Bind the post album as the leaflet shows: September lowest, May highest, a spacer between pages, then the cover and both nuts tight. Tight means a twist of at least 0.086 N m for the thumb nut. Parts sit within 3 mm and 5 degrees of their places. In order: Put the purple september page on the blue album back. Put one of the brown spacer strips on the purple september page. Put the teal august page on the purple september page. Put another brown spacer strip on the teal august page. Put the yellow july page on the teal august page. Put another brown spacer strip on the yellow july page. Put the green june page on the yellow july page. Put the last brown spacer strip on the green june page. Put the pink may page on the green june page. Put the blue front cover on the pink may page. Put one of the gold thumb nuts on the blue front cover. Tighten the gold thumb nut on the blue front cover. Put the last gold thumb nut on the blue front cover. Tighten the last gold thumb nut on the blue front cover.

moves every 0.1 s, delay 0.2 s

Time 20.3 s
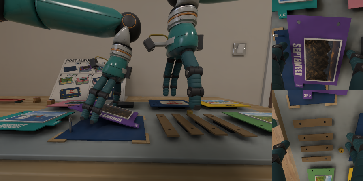C506 R526511307500600500503500600122t500430645i512569647m488569647e599450291 L479520320472596496517509598126t500572645i512429647m488429647e423457304 E501506

Lt500495501i500499500m500499500
Lt500501501i500500501m500499500
Lt500497501i500504501m500504501
Lt500494501i500508501m500508501
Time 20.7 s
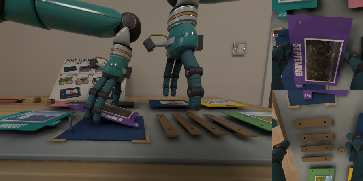C506 R526511307500600500503500600122t500430645i512569647m488569647e599450291 L479521320473596496517509598109t500562646i512436647m488436647e423457304 E501506

Lt500493501
Lt500492501i500506501m500506501
hold
Lt500492501i500506501
L500499500m500506501
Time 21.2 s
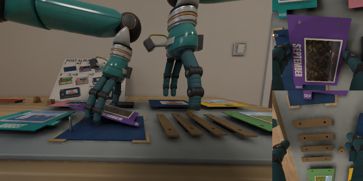C506 R526511307500600500503500600122t500430645i512569647m488569647e598450291 L479521320473596496517509598105t500561646i512439647m488439647e423457304 E501506

L500494500501498498500
L500489500501497496500
L499488499501497495500
L500489499501497495500
L501492498502496496500
